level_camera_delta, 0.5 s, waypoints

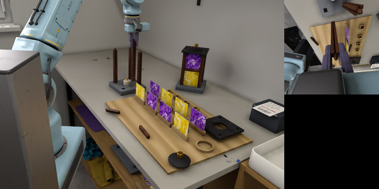R -36 250 1070, 1 100 0, 86 -1 51, 15. Base. Camera 504, 1 42 91, 100 -3 0

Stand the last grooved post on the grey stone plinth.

R454544528501499500493 B499499500
